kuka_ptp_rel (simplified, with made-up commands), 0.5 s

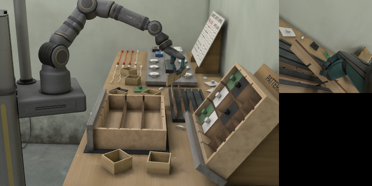R joints -33 40 -56 90 18 34 25, 583 -129 152, 1 -2 -100, 72 -70 2, 0, tips 12 33 104, 17 44 105, 3 45 105. Torso joints 530. Base. Camera -85 -1601 593, 30 90 -32, 95 -31 1

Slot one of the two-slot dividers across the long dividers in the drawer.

PTP_REL {A1 -10.90, A2 1.36, A3 -14.05, A4 10.72, A5 -2.22, A6 2.91, A7 13.72}
